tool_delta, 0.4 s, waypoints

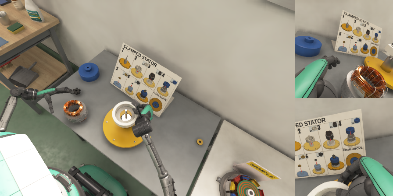R 18 748 390, -51 71 49, 79 16 59, 8, tips 15 31 124, 22 53 125, 5 54 126, -12 53 122, -28 50 109. L -401 841 454, 74 51 -44, -54 6 -84, 96, tips 15 29 113, 21 -122 114, 4 -123 115, -13 -124 111, -29 -119 90. Base. Camera 932, 8 85 52, 100 -10 0

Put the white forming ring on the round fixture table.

R461508534500497501492t505527490i499488495m500492496r500494497l500500500 L500500500t500500500i500500499m500500500r500500499l500501500 B500500500
